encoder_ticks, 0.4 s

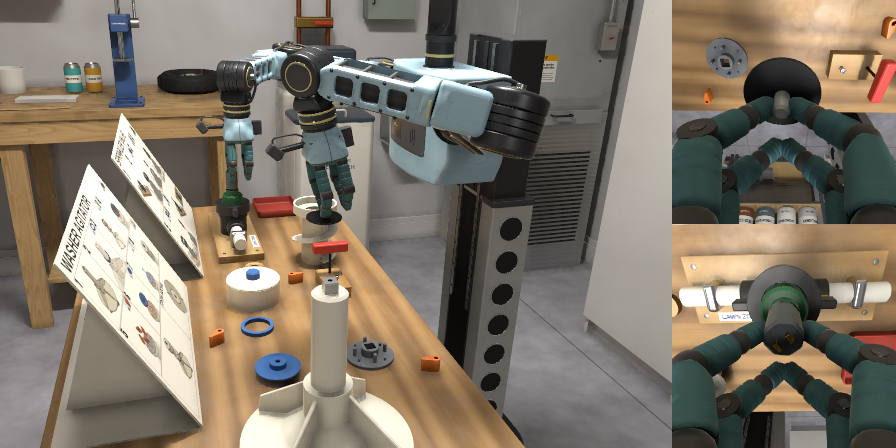R joints 100 36 -95 98 -81 90 -27, 476 -119 158, 0 1 -100, -2 -100 -1, 21, tips 19 -18 130, 19 18 130, -19 5 130, -19 -5 130. L joints 126 72 -111 112 -67 108 -49, 373 319 230, -21 0 -98, 0 -100 0, 6, tips 19 9 130, 19 -13 130, -19 -7 130, -19 4 130. Torso joints 629. Base. Camera 636 1230 568, -26 -89 -37, -96 27 2
3189,2460,967,3167,1122,3067,1739,21,19,-18,130,19,18,130,-19,5,130,-19,-5,130,3485,2864,786,3325,1286,3272,1495,6,19,9,130,19,-13,130,-19,-7,130,-19,4,130,629,0,0,2048

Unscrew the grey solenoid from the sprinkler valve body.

3181,2475,981,3176,1116,3077,1505,6,19,6,118,20,-19,107,-19,-30,103,-19,31,102,3486,2867,786,3327,1286,3272,1496,0,19,-4,124,19,8,119,-19,13,119,-19,-16,118,629,0,0,2048
